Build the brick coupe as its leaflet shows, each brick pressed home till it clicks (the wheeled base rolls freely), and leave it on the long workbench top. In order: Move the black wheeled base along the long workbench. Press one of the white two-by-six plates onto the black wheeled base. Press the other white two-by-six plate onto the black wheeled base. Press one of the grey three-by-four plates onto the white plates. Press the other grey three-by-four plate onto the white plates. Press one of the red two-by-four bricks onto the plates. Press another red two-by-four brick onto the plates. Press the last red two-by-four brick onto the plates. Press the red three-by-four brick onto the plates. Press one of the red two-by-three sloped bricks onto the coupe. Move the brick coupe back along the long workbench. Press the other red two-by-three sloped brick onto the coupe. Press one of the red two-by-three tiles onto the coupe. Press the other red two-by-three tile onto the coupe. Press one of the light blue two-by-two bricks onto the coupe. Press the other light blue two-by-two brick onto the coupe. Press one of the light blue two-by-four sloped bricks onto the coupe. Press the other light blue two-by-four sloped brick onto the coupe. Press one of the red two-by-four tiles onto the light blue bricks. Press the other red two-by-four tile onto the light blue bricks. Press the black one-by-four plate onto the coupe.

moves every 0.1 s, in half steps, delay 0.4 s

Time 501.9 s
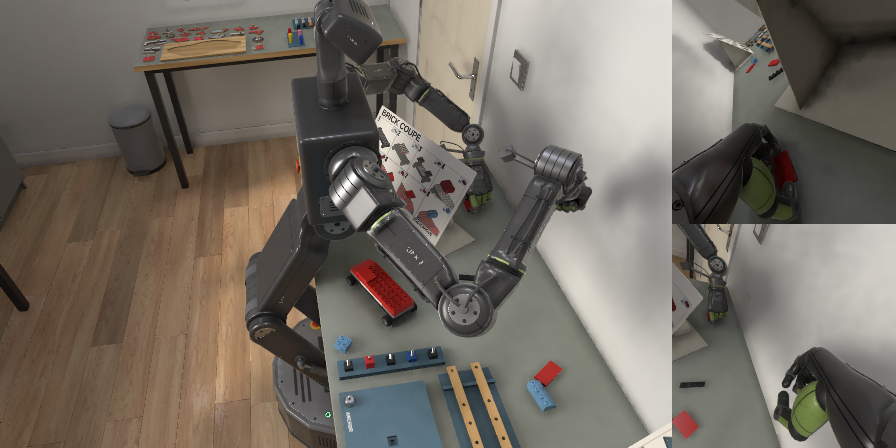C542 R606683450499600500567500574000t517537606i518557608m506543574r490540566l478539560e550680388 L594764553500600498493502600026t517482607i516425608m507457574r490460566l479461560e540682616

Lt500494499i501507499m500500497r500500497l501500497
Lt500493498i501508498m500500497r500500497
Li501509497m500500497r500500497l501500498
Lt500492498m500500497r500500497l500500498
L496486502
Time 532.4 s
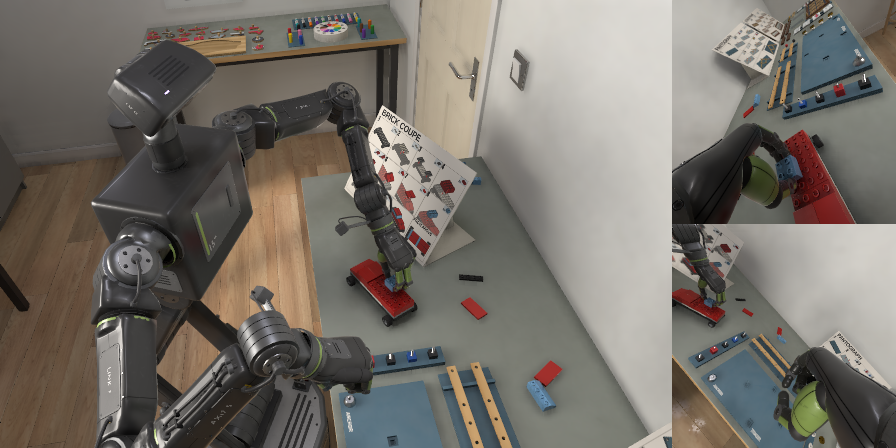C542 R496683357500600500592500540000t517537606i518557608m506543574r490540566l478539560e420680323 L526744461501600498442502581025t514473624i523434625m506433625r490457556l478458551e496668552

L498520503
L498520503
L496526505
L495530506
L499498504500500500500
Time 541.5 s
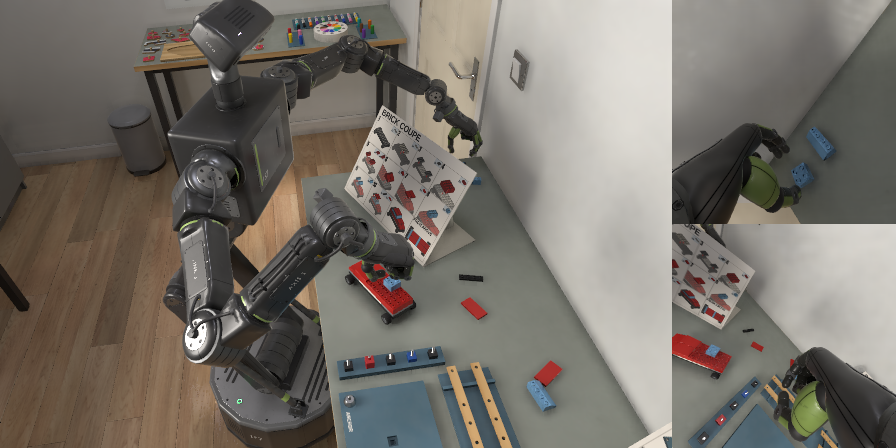C542 R517683412500600500592500540000t517537606i518557608m506543574r490540566l478539560e441680377 L594745602499600500403499524048t516484625i524422625m506422625r490460566l479461559e503665620

hold
hold
hold
L497496498
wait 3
L501512498501500498500
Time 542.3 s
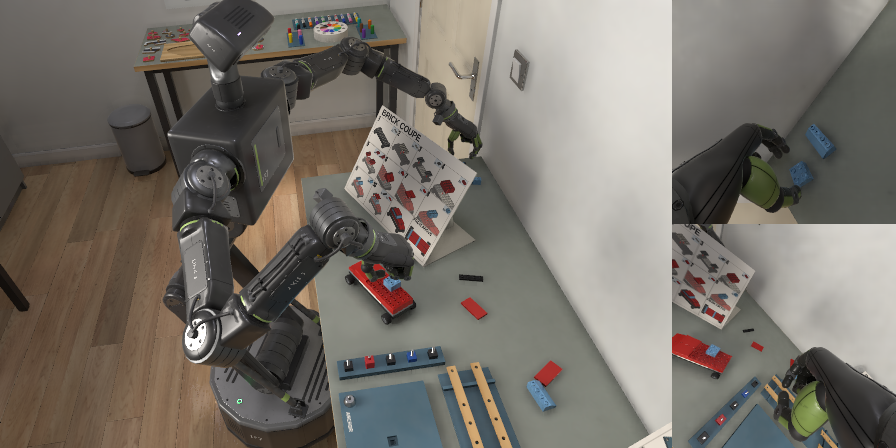C542 R517683412500600500592500540000t517537606i518557608m506543574r490540566l478539560e441680377 L595747602499600500403499524048t516484625i524422625m506422625r490460566l479461559e504666619

L501530498
L501540498
L501538498
L500534500
L498526499
L498514499
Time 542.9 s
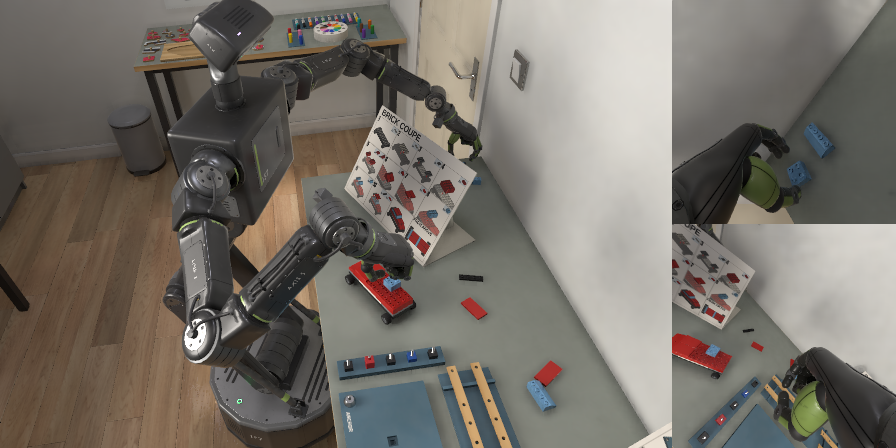C542 R517683412500600500592500540000t517537606i518557608m506543574r490540566l478539560e441680377 L595751602500600501403500524048t516484625i524422625m506422625r490460566l479461559e505667618

hold
hold
hold
Lt499495500i500505500m500505500
hold
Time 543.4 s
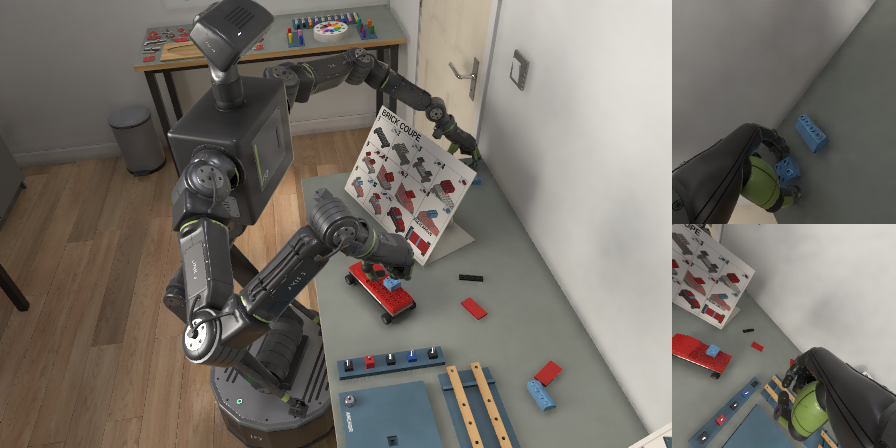C542 R517683412500600500592500540000t517537606i518557608m506543574r490540566l478539560e441680377 L596759602500600500403500524048t516484625i524422625m506422625r490460566l479461559e508672615

Lt500495500i500505500m500505500
Lt500496500i500505500m500505500
Lt500495500i500505500m500505500
Lt500495500i500505500m500505500
Lt500495500i500505500m500505500
Lt500499500i500501500m500501500
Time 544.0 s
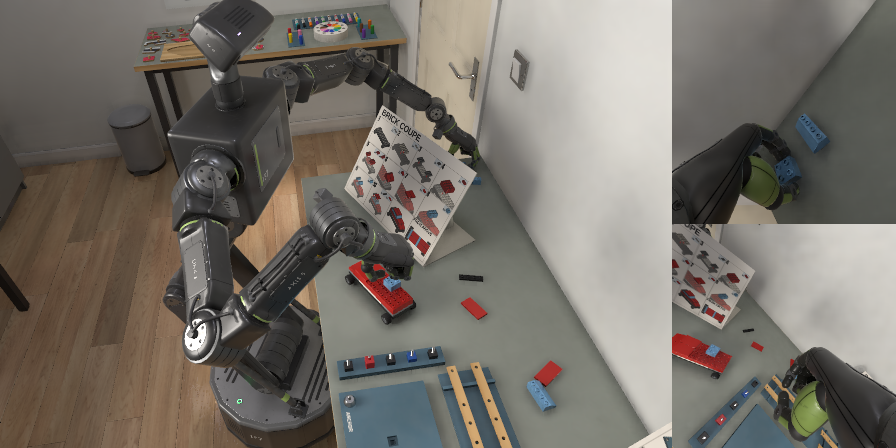C542 R517683412500600500592500540000t517537606i518557608m506543574r490540566l478539560e441680377 L596759602500600501403500524037t515479625i524427625m506427625r490460566l479461559e508672615

Lt501482495i499507498m500507497r500500499l500500499
Lt504466487i498515495m499515494r500500497l500500498
Lt506455478i497522492m499521490l501500497
Lt505458479r500500497l501499497
Lt505457479i497524491m499523490r500500497
Lt505458479l500499498
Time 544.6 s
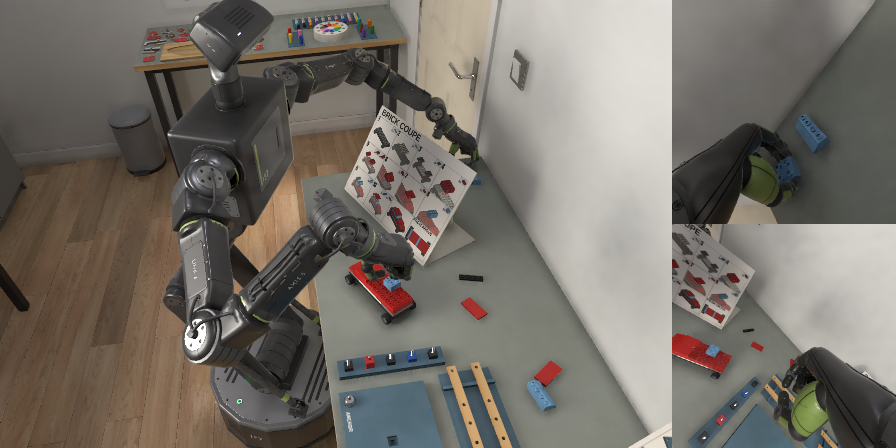C542 R517683412500600500592500540000t517537606i518557608m506543574r490540566l478539560e441680377 L596759602500600501403500524027t515475625i524432625m506432625r490460565l479461559e508672615

Lr500500497l500500498
hold
Lr500499497l500499498
L497482498
L497458498498502499500e492474511
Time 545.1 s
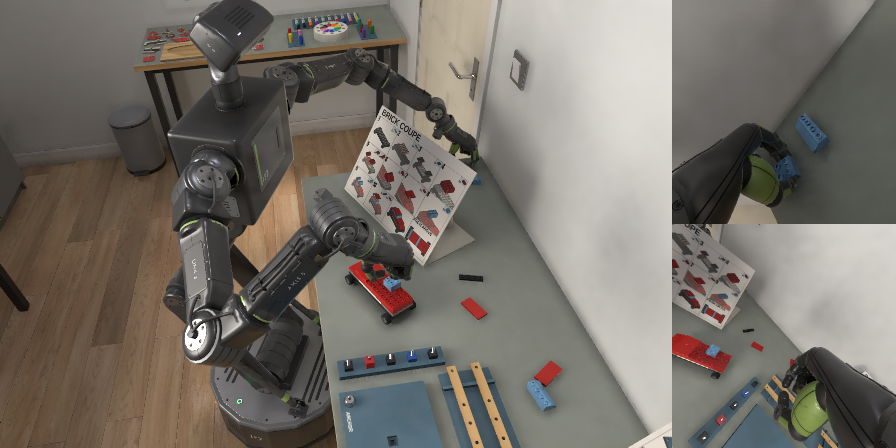C542 R517683412500600500592500540000t517537606i518557608m506543574r490540566l478539560e441680377 L596759602500600501403500524025t515473624i522432625m505433625r491460561l479460555e508672615

L496430499r499499499l500499499
L497410500500500500500
L497398500
L498392499t504458479r500499499l500500499
L500390497
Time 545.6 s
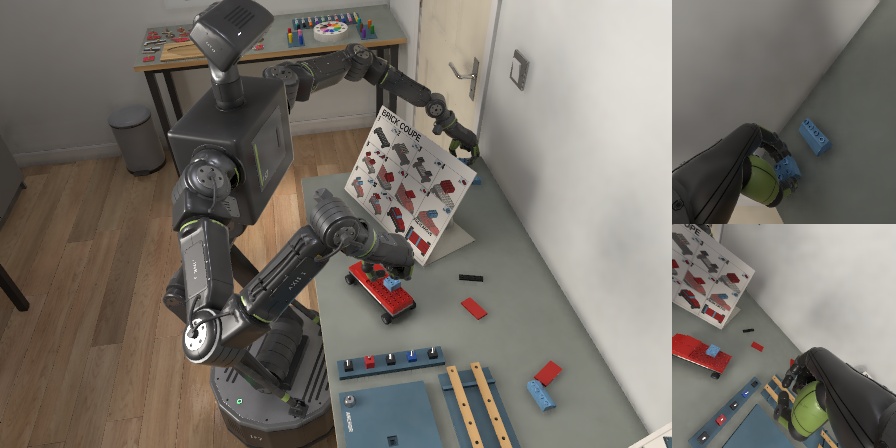C542 R517683412500600500592500540000t517537606i518557608m506543574r490540566l478539560e441680377 L595754601500600500403500525025t515473624i522432625m505433625r491459557l479459552e507670617

L498390496
L497390500
L498390506e492474504
L496388505
L494386501
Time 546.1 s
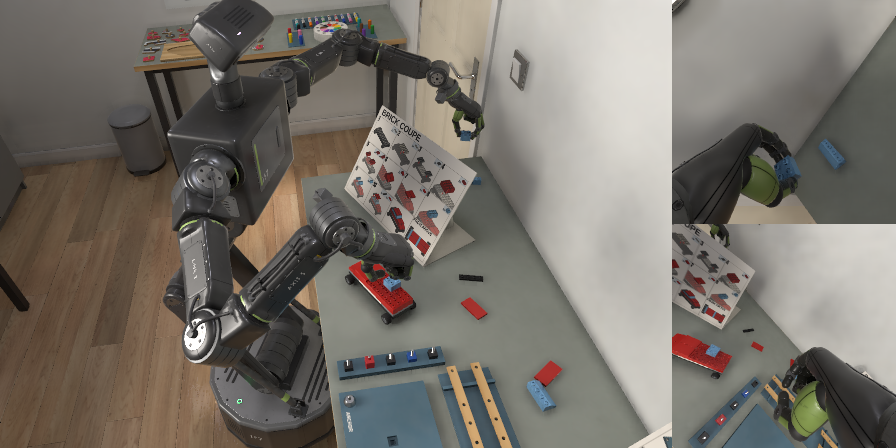C542 R517683412500600500592500540000t517537606i518557608m506543574r490540566l478539560e441680377 L596725602501600500403501524025t515473624i522432625m505433625r490458556l478458551e500661623

L488390489500504500500
L483392472500510500500
L473404452500514500500
L464424432500516500500
L456450416500516500500e500482497
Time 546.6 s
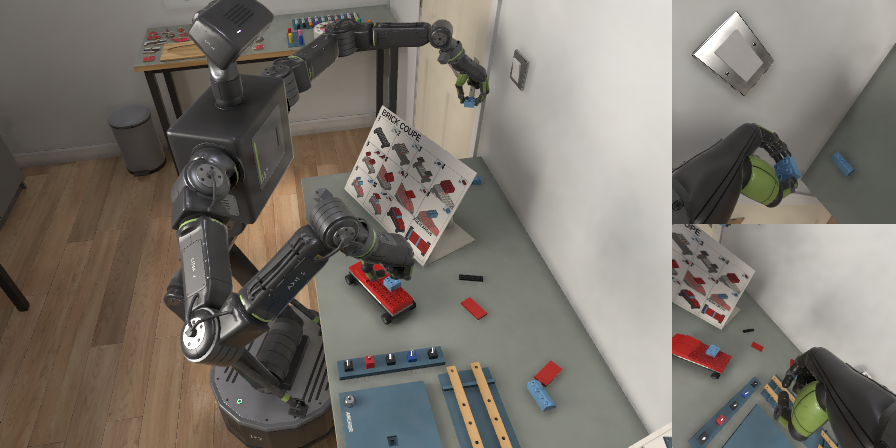C542 R517683412500600500592500540000t517537606i518557608m506543574r490540566l478539560e440679377 L595695602501600500403501525025t515473624i522432625m505433625r490458556l478458551e498654625

L452476408500518500500
L448496406500518500500
L450512404499516502500
L450522404499516502500t503458479r500499500
L448524406499518502500
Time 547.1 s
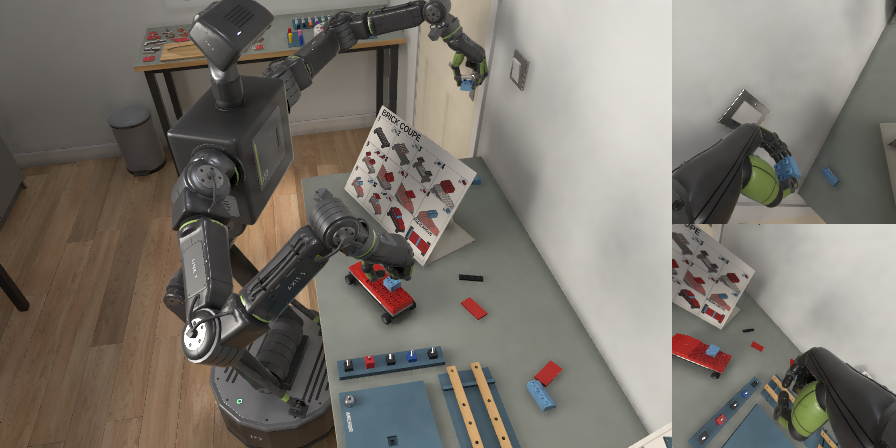C542 R517683412499600500592500540000t517537606i518557608m506543574r490540566l478539560e441680377 L586676585501600500407501538025t515473624i522432625m505433625r490458556l478458551e498650624

L448524406499518502500
L450524407498518499500
L448524406498518499500e523492483
L445524403499516502500e531488476
L445522403499516502500e535484471
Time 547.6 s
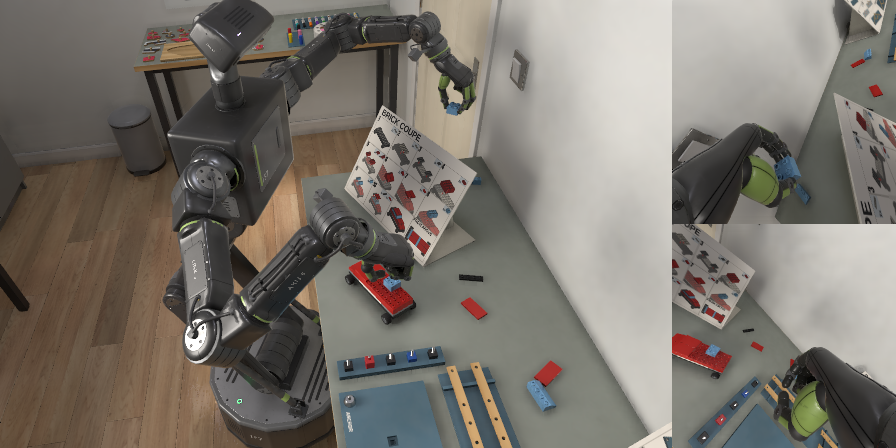C542 R517683412500600500592500540000t517537606i518557608m506543574r490540566l478539560e441680377 L573680559500600500415500552025t514473624i522433625m505433625r490457556l478458551e498650624

L446526406500518500500
L447524407498518499500
L447526407498516499500
L447524407500516500500
L447524407499518502500
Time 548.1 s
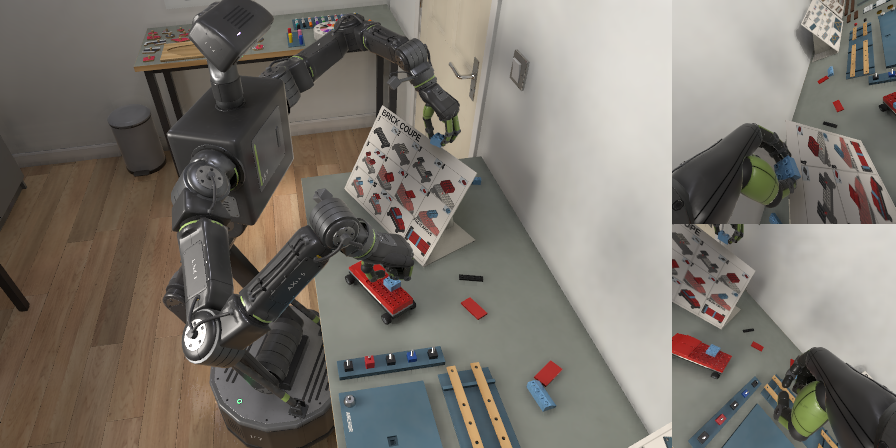C542 R517683412500600500592500540000t517537606i518557608m506543574r490540566l478539560e441680377 L559687532501600500424501566025t513473624i522433625m505433625r490457556l478458551e506648618

L450522407497518500500e548490431
L451522405498516499500
L448522406500516500500
L447524407500516500500
L446526409498512499500e536506407
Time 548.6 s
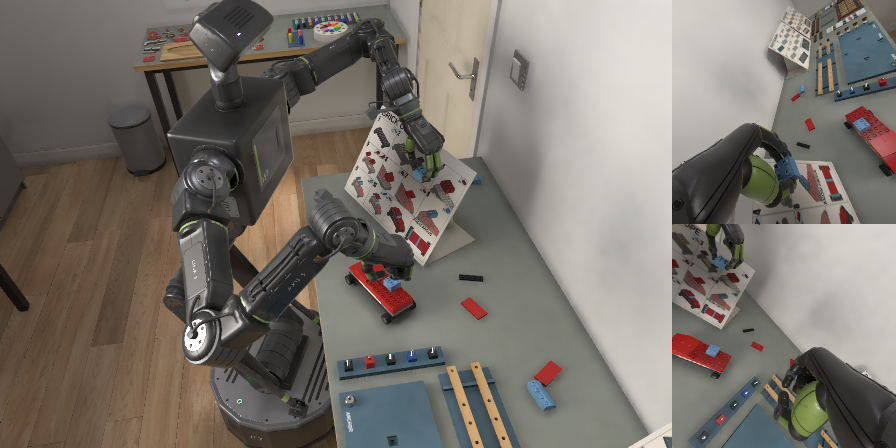C542 R517683411500600500592500540000t517537606i518557608m506543574r490540566l478539560e441680377 L545695506500600499436501577025t513473624i522433625m505433625r490457556l478458551e519646604

L446532412e529506402
L448540416
L452548421
L456562429
L463576439
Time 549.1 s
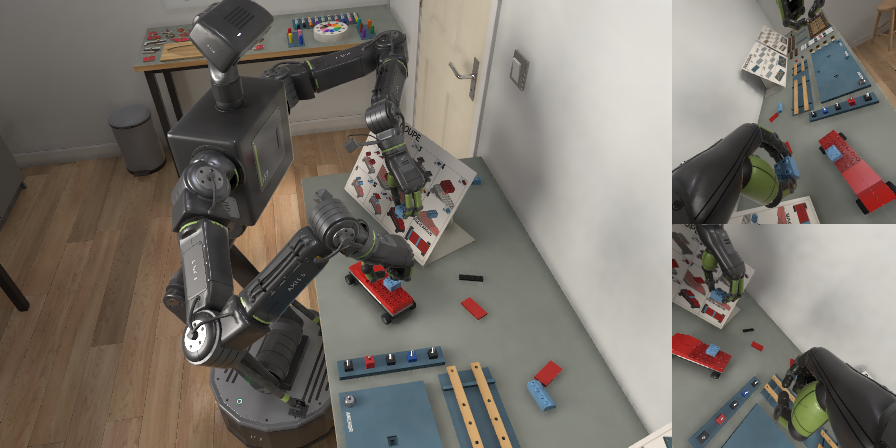C542 R517683411500600500592500540000t517537606i518557608m506543574r490540566l478539560e441680377 L531702480501600499447501585025t513473624i522433625m505433625r490457556l478458551e531646579

Re502502501 L471584455e499558439
L482588474e496562459
L491582486e495556476
L496566495
L500542500
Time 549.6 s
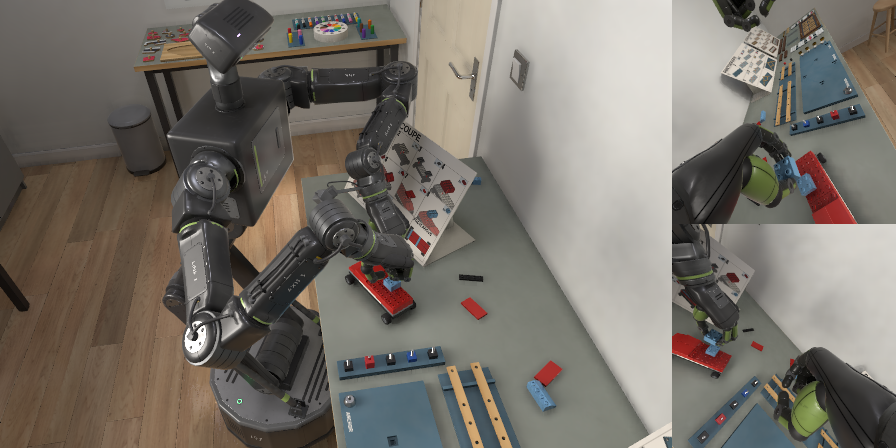C542 R517683411500600501592500540000t517537606i518557608m506543574r490540566l478539560e441680377 L519720459500600500447501585025t513473624i522433625m505433625r490457556l478458551e535655553

hold
L499500502
Lt506458479m500523488
hold
hold
